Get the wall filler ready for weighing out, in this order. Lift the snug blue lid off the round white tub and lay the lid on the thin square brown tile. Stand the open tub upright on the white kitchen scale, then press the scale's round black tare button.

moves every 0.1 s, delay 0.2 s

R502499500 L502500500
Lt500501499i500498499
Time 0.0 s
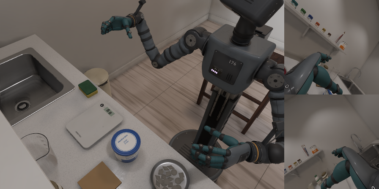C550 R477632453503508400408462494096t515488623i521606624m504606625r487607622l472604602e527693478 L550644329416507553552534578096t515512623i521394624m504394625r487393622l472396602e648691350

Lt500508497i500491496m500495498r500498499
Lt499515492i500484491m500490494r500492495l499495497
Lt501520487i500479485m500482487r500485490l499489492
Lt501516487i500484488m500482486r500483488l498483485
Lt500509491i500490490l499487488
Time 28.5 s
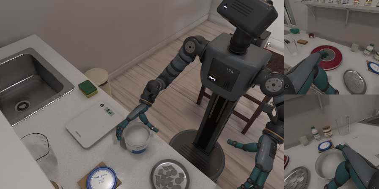C550 R502697360519562424403500475096t515467610i521625611m504626613r487626609l471621588e532710454 L576663317433574504506499600096t515530612i521377613m504376614r487376611l471381590e658674334

Ri500494504m500495504r500494504l501497503
Ri500499501m500495504r500496503l501497503
Rm500495504r500496503l500496504
Rm500494503r500496503l500496504
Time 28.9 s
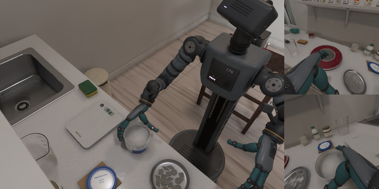C550 R501697360519562424403500475096t516467610i521620616m504618618r488619614l472616593e532710454 L576663317433574504506499600096t515530612i521377613m504376614r487376611l471381590e658674334

Rm500494503r500495503l500495504
Ri500499500m500495503r500495503l500495504
Rm500496503r500495503l500496503
Rm500495503r500496503l500496503
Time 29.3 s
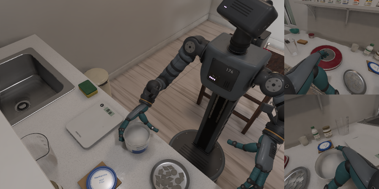C550 R501697360519562424403500475096t515467610i521621615m504611623r488613618l472610598e532710454 L576663317433574504506499600096t515530612i521377613m504376614r487376611l471381590e658674334

R501498501m500494502r500495503l500493504
R501495501t500506504i500496502m500498500r500499500l500499500
R501491500
R501486501t500506504i500495502m501496500r500500499l500502499
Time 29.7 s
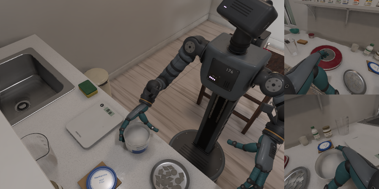C550 R501696360519562424403500475096t515468611i521619615m503609625r488608621l472604602e532710454 L576663317433574504506499600096t515530612i521377613m504376614r487376611l471381590e658674334

R501483501t500506504i500495503m501494502r500498501l500499501
R501482501t500506503i500495503m501493502r500497501l500498502
R501482501t500508503i500495503m500493501r500497501l500498502e490492493
R501484502t500509503i500494503m500492500r500496501l500497502
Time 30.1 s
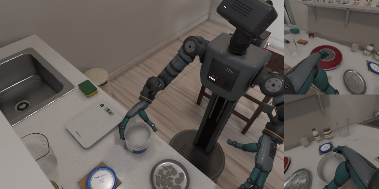C550 R501690360519562424403500475096t515478617i521613619m504606625r488607621l472605602e529707451 L576663317433574504506499600096t515530612i521377613m504376614r487376611l471381590e658674334

R501491502t500509503i500494503m500492500r500496500l500497502
Rt500509503i500494503m500493500r500496500l500498501
R500500501t500509503i500493503m500494500l500497501
Rt500509502i500493503m500494500r500496501l500497502
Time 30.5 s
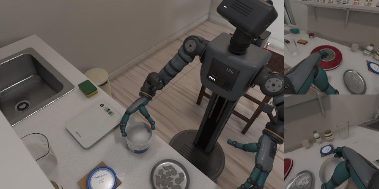C550 R502686360519562424403500475096t515489621i521606623m504598625r488603621l472601604e526705449 L576663317433574504506499600096t515530612i521377613m504376614r487376611l471381590e659673334

Rt500512503i500490504m500490500r500496501l500496502
Rt500511503i500492503l501496502
Rt500509502i500493502m500492500r500498500
Rt500507501i500496501r500498500l500498501
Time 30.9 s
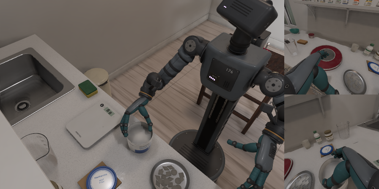C550 R501686360519562424403499475076t515502625i521595627m504592625r488599622l472596606e526705449 L576663317433574504506499600096t515530612i521377613m504376614r487376611l471381590e659673334

Rt500506500i500497500r500498500
Rt500505500i500498500m500495499r500498500
Rt501504500i500498500r500498500
Rt501504500i500498500r500497500
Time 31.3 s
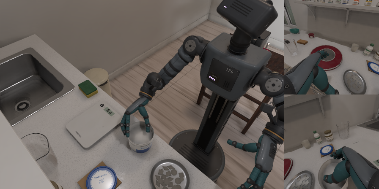C550 R501686360519562424403499475065t515510625i521590628m504590625r488597622l472595607e526705449 L576663317433574504506499600096t515530612i521377613m504376614r487376611l471381590e659673334

Rt500504500m500496500r500497500
Rt500504500i500498501m500495500r500497500
Rt500504500i500498501r500497500
R501499501t500504500i500497501r500496500
Rt500505500i500497500m500496500r500496500
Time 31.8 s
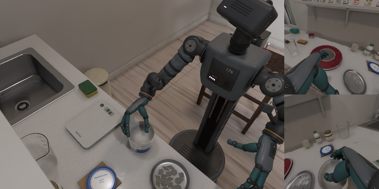C550 R501686360519562424403499475058t516515626i521588628m504588625r488593622l472594607e526705449 L576663317433574504506499600096t515530612i521377613m504376614r487376611l471381590e659673334

Rt500505500i500497500r500499500
Rt500504500m500496500r500502500
Rt500504499i500498500r500503500
Rt500504499m500496499r500501500
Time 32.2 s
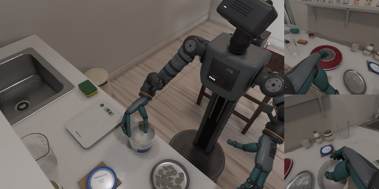C550 R501686360519562424403500475049t516521626i520584629m504586625r488591622l472594607e526705449 L576663317433574504506499600096t515530612i521377613m504376614r487376611l471381590e659673334

Rt500504499i500498500r500495500
Rt500503500i500498500m500495499r500495500
Rt500503499i500498500r500500499
Rt500504499i500498500r500504500
Rt500504499i500497500
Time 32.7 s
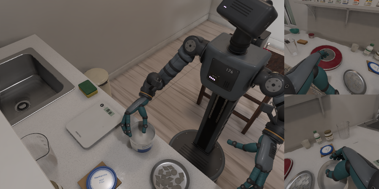C550 R501686360519562424403500475041t516527625i520581629m504584625r488589622l472594607e526705449 L576663317433574504506499600096t515530612i521377613m504376614r487376611l471381590e659673334

Rt500503500m500496499
Rt500503500i500498500r500495500
Rt500503499i500498500m500495499r500494500
Rt500503499i500498500r500498500
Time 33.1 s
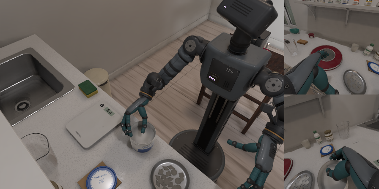C550 R501686360519562424403500475035t516531624i520578629m504584625r488593622l472594607e526705449 L576663317433574504506499600096t515530612i521377613m504376614r487376611l471381590e659673334

Rr500505500
Rt500501500m500496500
hold
Rr500494500
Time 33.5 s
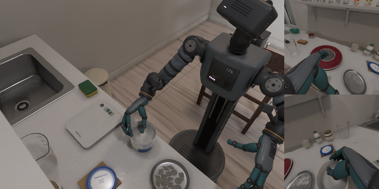C550 R501686360519562424403500475030t516534623i520576629m504583624r488592622l472594607e526705449 L576663317433574504506499600096t515530612i521377613m504376614r487376611l471381591e659673334

Rr500494500
Rr500498500
Rr500505500
hold
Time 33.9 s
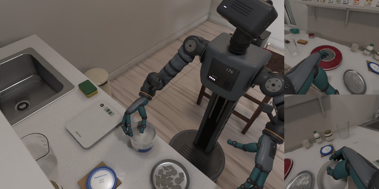C550 R501685360519562424403499475030t516534623i520576629m504582625r488588622l472594607e526705449 L576663317433574504506499600096t515530612i521377613m504376614r487376611l471381591e659673334

hold
Rr500494500
Rr500494500
Rr500499500
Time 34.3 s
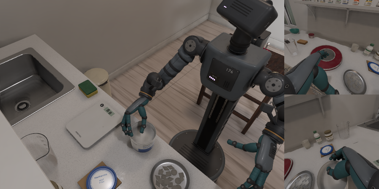C550 R501685360519562424403499475030t516534623i520576629m504582625r488592622l472594607e526705449 L576663317433574504506499600096t515530612i521377613m504376614r487376611l471381591e659673334

Rr500505500
hold
hold
Rr500494500
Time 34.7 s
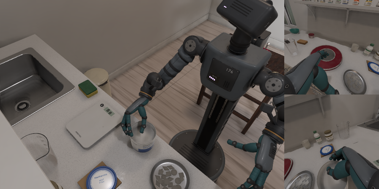C550 R501685360519562424403499475030t516534623i520576629m504582625r488593622l472594607e526705449 L576663317433574504506499600096t515530612i521377613m504376614r487376611l471381591e659673334

Rr500494500
Rr500499500
Rr500505500
hold
hold
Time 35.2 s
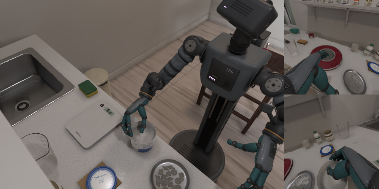C550 R501685360519562424403499475030t516534623i520576629m504582625r488589622l472594607e526705449 L576663317433574504506499600096t515530612i521377613m504376614r487376611l471381591e659673334

Rr500495500
hold
Rr500499500
Rr500505500
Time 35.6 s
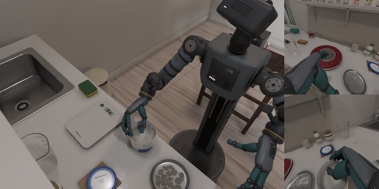C550 R501685360519562424403499475030t516534623i520576629m504582625r488589622l472594607e526705449 L576663317433574504506499600096t515530612i521377613m504376614r487376611l471381591e659673334

hold
Rr500502500
Rr500495500
hold
Rr500498500
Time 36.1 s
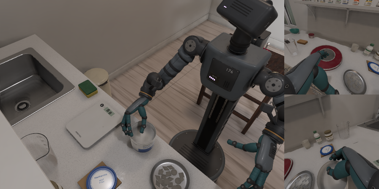C550 R501685360519562424403499475030t516534623i520576629m504582625r488593622l472594607e526705449 L576663317433574504506499600096t515530612i521377613m504376614r487376611l471381591e659673334

Rr500505500
hold
hold
Rr500495500
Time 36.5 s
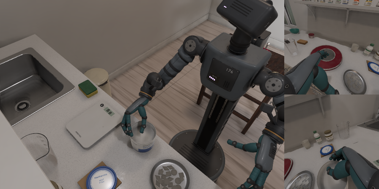C550 R501685360519562424403499475030t516534623i520576629m504582625r488592622l472594607e526705449 L576663317433574504506499600096t515530612i521377613m504376614r487376611l471381591e659673334

Rr500495500
Rr500495500
Rr500504499
hold
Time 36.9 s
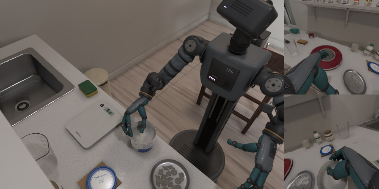C550 R501685360519562424403499475030t516534623i520576629m504582625r488589622l472594607e526705449 L576663317433574504506499600096t515530612i521377613m504376614r487376611l471381591e659673334

hold
Rr500502500
Rr500500501
Rr500498501
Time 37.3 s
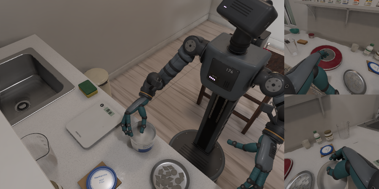C550 R501685360519562424403499475030t516534623i520576629m504582625r488593622l472594607e526705449 L576663317433574504506499600096t515530612i521377613m504376614r487376611l471381591e659673334

Rr500494500
hold
Rr500503500
Rr500505500
hold
Rr500496500
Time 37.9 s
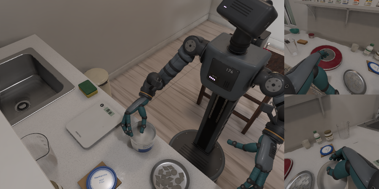C550 R501685360519562424403499475030t516534623i520576629m504582625r487591622l472594607e526705449 L576663317433574504506499600096t515530612i521377613m504376614r487376611l471381591e659673334

Rr500494500
Rr500499500
Rr500504500
Rr500505500
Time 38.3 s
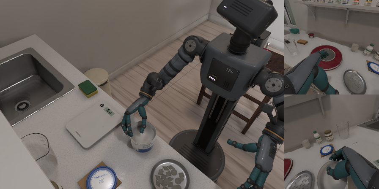C550 R501685360519562424403499475030t516534623i520576629m504582625r488589622l472594607e526705449 L576663317433574504506499600096t515530612i521377613m504376614r487376611l471381591e659673334

hold
Rr500496500
Rr500494500
Rr500498500
Rr500504500
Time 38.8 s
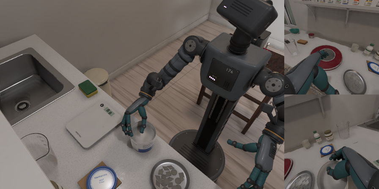C550 R501685360519562424403499475030t516534623i520576629m504582625r488591622l472594607e526705449 L576663317433574504506499600096t515530612i521377613m504376614r487376611l471381591e659673334

hold
hold
Rr500496500
Rr500494500
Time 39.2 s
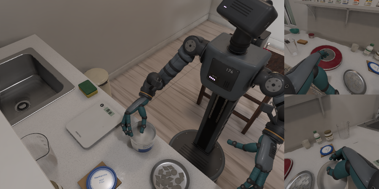C550 R501685360519562424403499475030t516534623i520576629m504582625r487593622l472594607e526705449 L576663317433574504506499600096t515530612i521377613m504376614r487376611l471381591e659673334

Rr500498500
Rr500504500
Rr500505500
hold
Rr500496500
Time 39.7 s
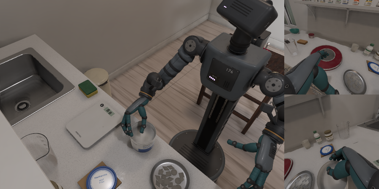C550 R501685360519562424403499475030t516534623i520576629m504582625r487591622l472594607e526705449 L576663317433574504506499600096t515530612i521377613m504376614r487376611l471381591e659673334

Rr500494500
Rr500498500
Rr500505500
Rr500505500
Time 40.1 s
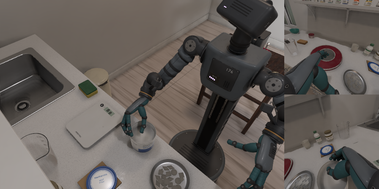C550 R501685360519562424403499475030t516534623i520576629m504582625r488588622l472594607e526705449 L576663317433574504506499600096t515530612i521377613m504376614r487376611l471381591e659673334

hold
Rr500494500
Rr500494500
Rr500499500
Rr500505500
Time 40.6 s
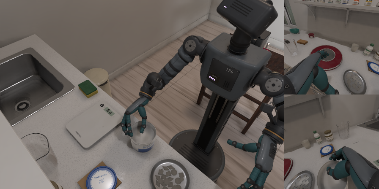C550 R501685360519562424403499475030t516534623i520576629m504582625r488590622l472594607e526705449 L576663317433574504506499600096t515530612i521377613m504376614r487376611l471381591e659673334

hold
hold
Rr500495500
hold
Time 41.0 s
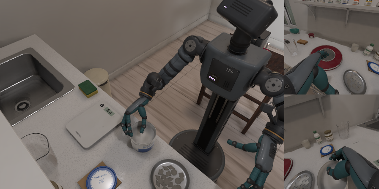C550 R501685360519562424403499475030t516534623i520576629m504582625r487593622l472594607e526705449 L576663317433574504506499600096t515530612i521377613m504376614r487376611l471381591e659673334

Rr500499500
Rr500505500
hold
Rr500502500
